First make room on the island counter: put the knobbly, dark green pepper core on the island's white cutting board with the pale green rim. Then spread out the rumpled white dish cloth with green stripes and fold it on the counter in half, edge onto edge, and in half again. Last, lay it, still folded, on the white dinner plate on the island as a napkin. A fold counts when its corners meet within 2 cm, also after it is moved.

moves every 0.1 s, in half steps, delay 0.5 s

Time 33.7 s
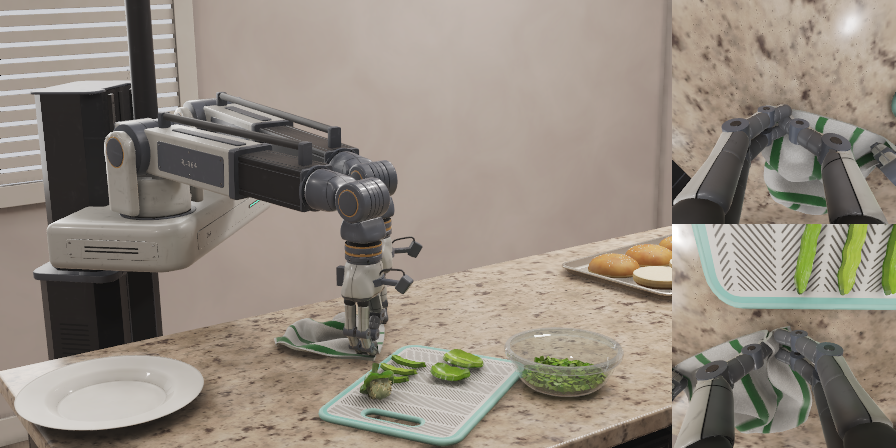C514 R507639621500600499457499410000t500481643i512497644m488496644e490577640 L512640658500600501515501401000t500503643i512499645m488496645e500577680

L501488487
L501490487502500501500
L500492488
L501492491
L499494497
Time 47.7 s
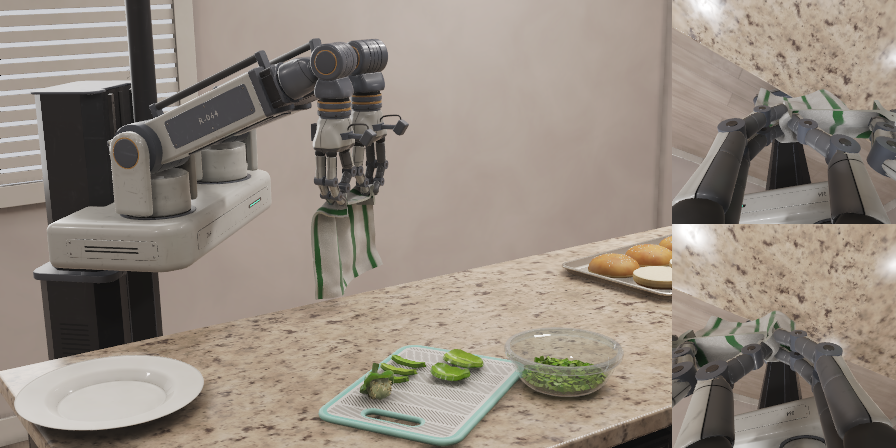C514 R496590678499600501448500415000t500480644i512497644m488496644e476539688 L511592705499600500448500415000t500511645i512496646m488496646e496537724

R557566458 L562566466
R561564456 L566564464
R564564455 L569564463
R567562455499500497500 L571562463
R568560453 L573560464
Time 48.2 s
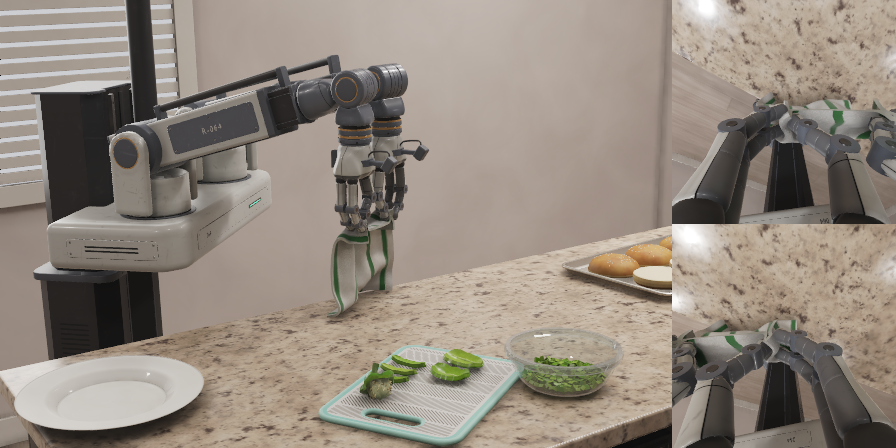C514 R507603672499600500448500414000t500480644i512497644m488496644e484547683 L521604699500600500448500415000t500511645i512496646m488496646e504546718

R565554454 L570556464497500493500
R561548456 L565550465494500491500
R559544457 L564542467490498489500
R555540459 L560540469490498486500
R537542472 L539542480
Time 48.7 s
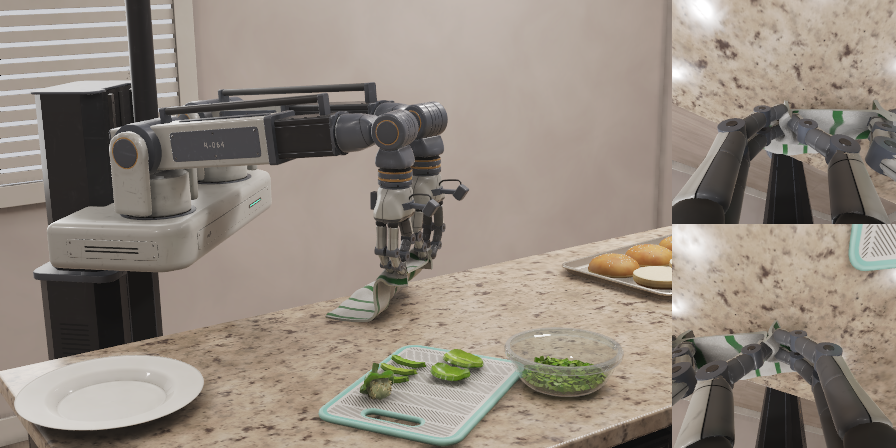C514 R524620662499600501448501414000t500480644i512497644m488496644e500560674 L539621688500600500448500415000t500511645i512496646m488496646e520560708

R515544488 L517544492498500496500
R500538496 L504536500
R497528498 L499526502
R495516497 L498516503
hold
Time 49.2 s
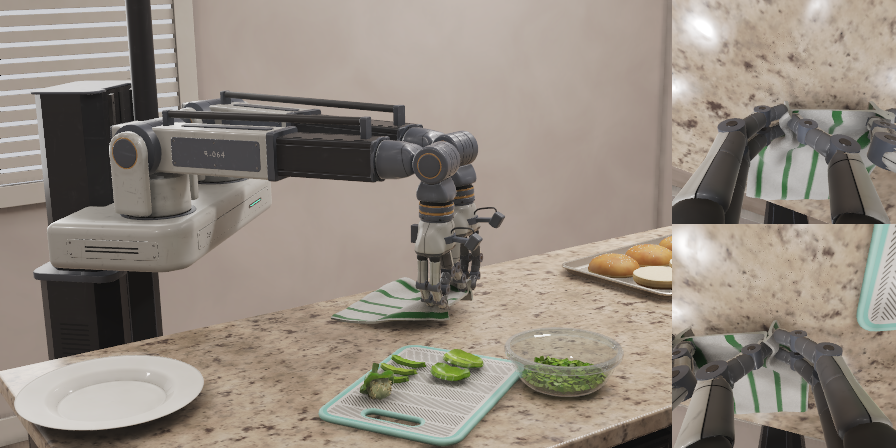C514 R540632652500600501448501414000t500480644i512497644m488496644e517570664 L555633679507600494448498415000t500512645i512496646m488496646e532570701

hold
hold
R501502491t500518493i500489494m500490494 L506504499499498497500t500480489i500514492m500514492
R503504488497502501500t500507497i500506499m500507499 L509504496498498496500t500494496i500499498m500499498
R505506484t500494501i500522502m500526502 L511504498498498496500t500512500i500481500m500481500
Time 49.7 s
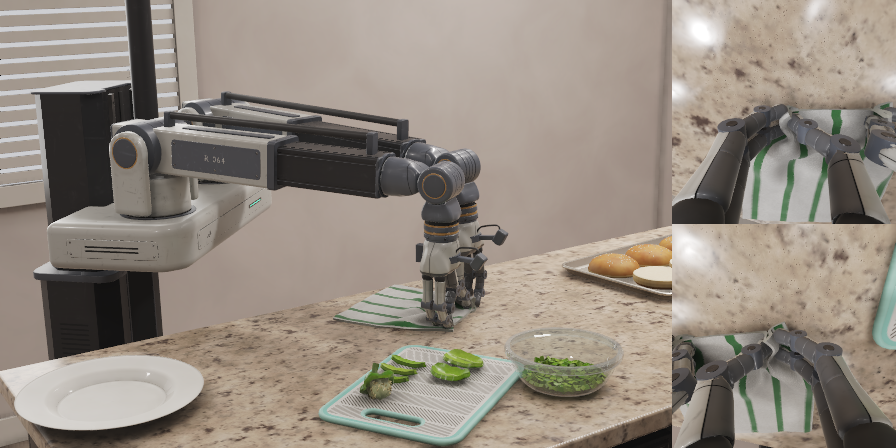C514 R541639651500600501448500414000t500480644i512497644m488496644e519577663 L555640678508599493448498415000t500511645i512496646m488496646e533577700

R505504484t500490502i500529502m500531502 L513504501498500496500t500518501i500476501m500476501
R505504484t500488502i500529502m500531502 L513504501t500519501i500474501m500474501
R506504487t500490502i500527501m500526501 L511502498t500516501i500486501m500486501
R506504487t500492501i500521500m500519500 L510502495498498499500t500512500i500495500
R506506487i500515500m500514500 L512502496498498496500t500509500
R506506487t500498500i500507500m500506500 L511502498496498495500
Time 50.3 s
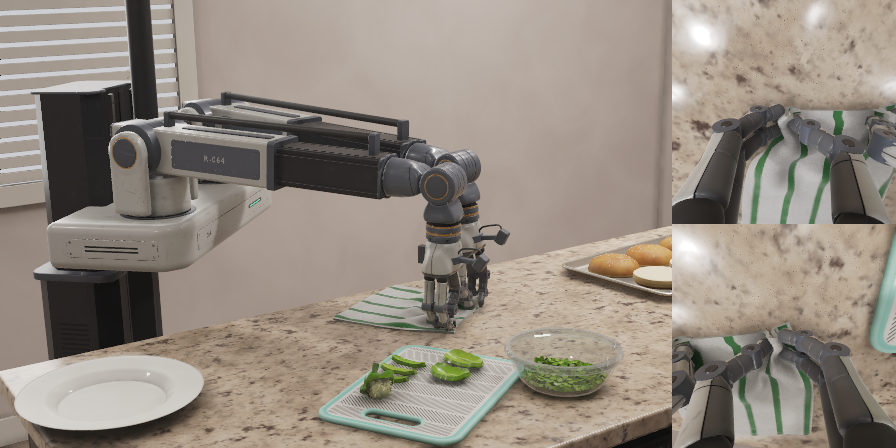C514 R542640650500600500448500415011t500478644i512506644m488507645e520578662 L557641678510599492448498414011t500516644i512489645m488489645e534578700

R506506487t500506499i500493500m500493500 L511502498t500502501
R507506485t500516496i500483498m500484498 L511502498498500496500t500499501
R509506487t500524492i500476496m500478496 L513502499496500495500t500497501
R508504488t500521493i500481496m500481496 L513502499496500495500t500496501
R504498490t500511498i500489499m500489499 L510496499t500495501
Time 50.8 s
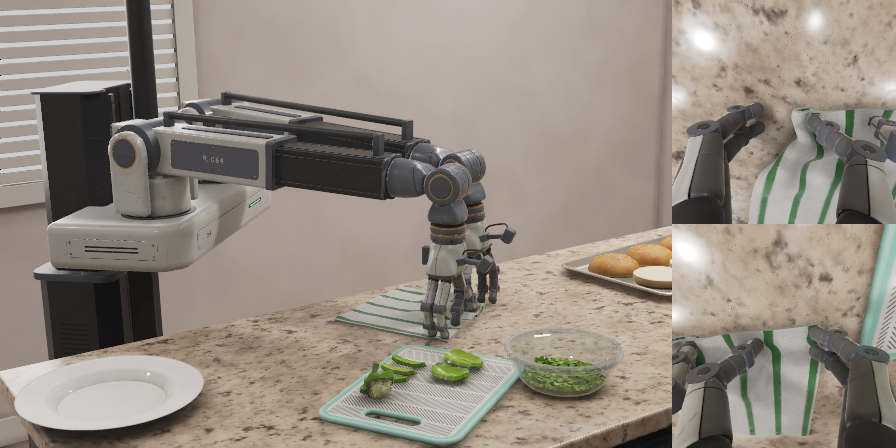C514 R544639647500600499448499415051t500469645i512537646m488537646e521577660 L561640678512599490448497415049t500536645i512470646m488471646e536578701

R497472498t500500502i500497501m500497501 L501474503497498498500t500495500m500499501
R488448504500496500500t500496504i500501502m500501502 L490450508498502499500t500499500i500497500m500496500
R479448510501476498500t500492503i500505502m500505502 L481450514503522499500
R473464513505454496500t500484504i500513503m500512503 L475466517506546499500i500497500
R471480512506434494500t500479503i500517502m500516502 L477480518508566498500t500501499
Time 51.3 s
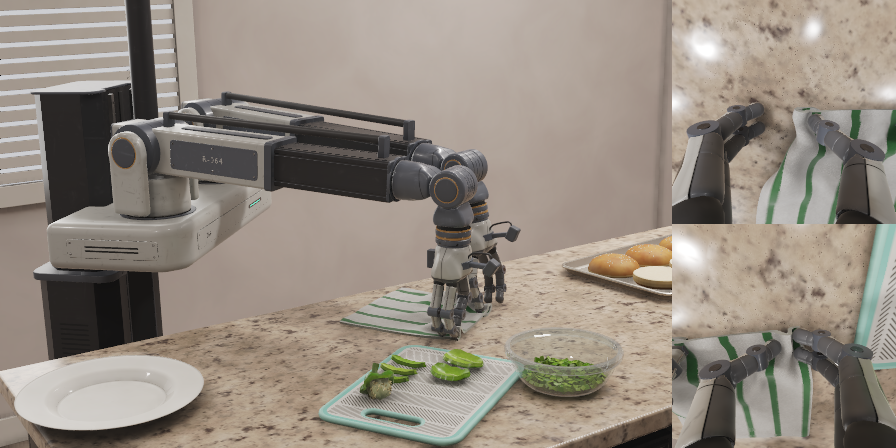C514 R545640644500600499448499415008t500491638i512516642m488516642e523578657 L564640677515598487448497415047t500535646i512470646m488471646e536578703

R471488512505422492500t500482503i500515502m500514502 L475490520508578498500
R469494516504416490500t500489501 L474498522506582499500
R466498516502416489500 L471500524506584499500
R464500515501416487500 L471502524504584498500
R463500514501416487500 L471502524502584497500
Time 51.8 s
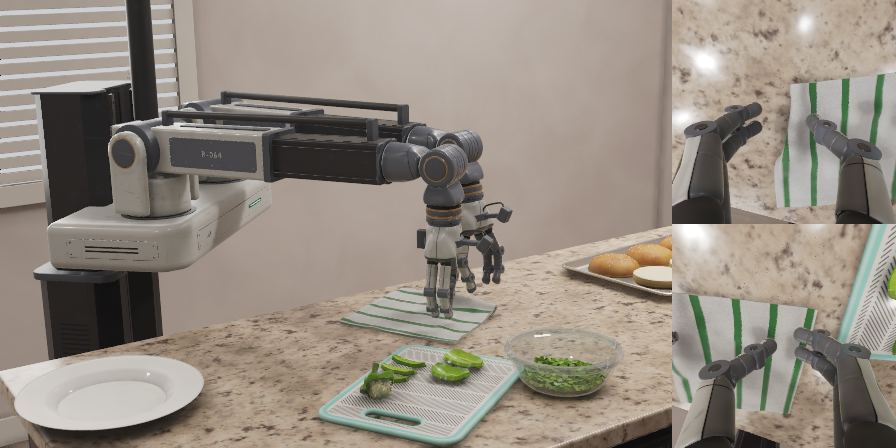C514 R541630645501600502469502405024t500480644i512521646m488522646e519570657 L560631680513598486430499429049t500533646i512468646m488467647e534571706

R463500517500418486500 L471504524501582498500
R466500516497424486500 L472502522499578497500
R474500512498440489500 L478502519498562499500
R483500508500458493500 L484500514498542499500
R491498506500478496500 L493498507498522499500
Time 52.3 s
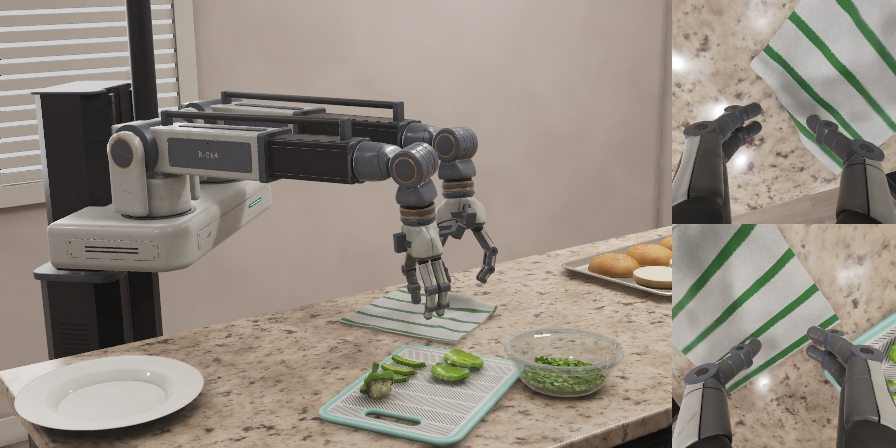C514 R533630649508599507544503410050t500466645i512533647m488533647e508570658 L553631686503599484400503497049t500534645i512468646m488467647e533570712

hold
hold
hold
R495520504
R493540507
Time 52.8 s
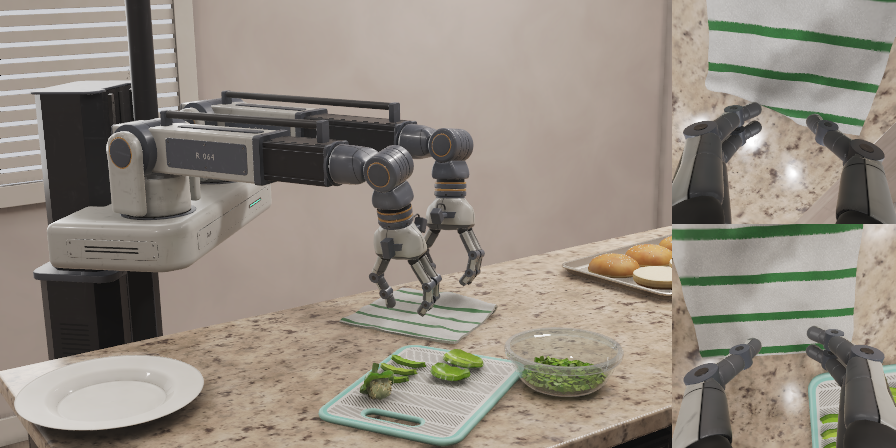C514 R526631652513598512584496447050t500466645i512533647m488533647e498571659 L548632690496598483414505550049t500534645i512468646m488467647e531571717

R495538508
R497526505
R499514502
hold
hold
R491500499 L491498499
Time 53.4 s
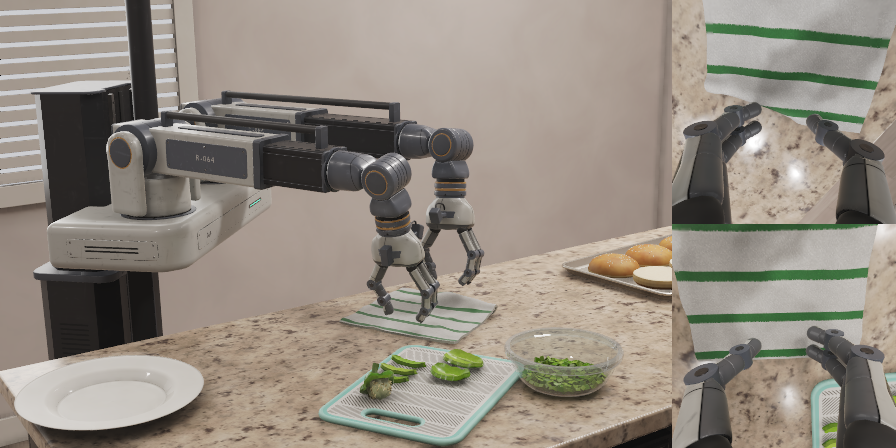C514 R526635653513598512585495447050t500466645i512533647m488533647e497574660 L548632690495598483414505551049t500534645i512468646m488467647e531571717

R484500499m500501500 L485498498
R476500497 L479498496
R470500495 L474496496
R465500495 L468496494500502500500
R464500494 L467496493
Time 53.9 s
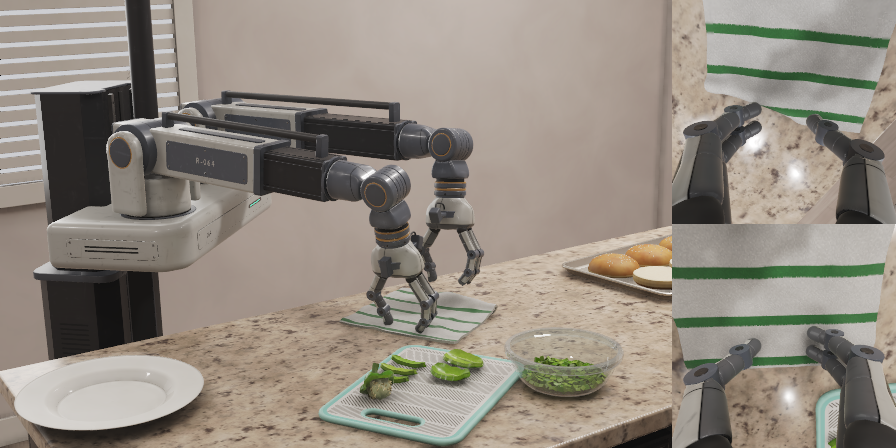C514 R526639653513598512585495447050t500466645i512533647m488533647e497578660 L548632690495598483414505551049t500534645i512468646m488467647e531571717

R465500495m500499500 L468496494
R467500496t500499501 L470496495
R472500496 L474498496
R476500497 L478498498500502500500
R483500496 L482498498
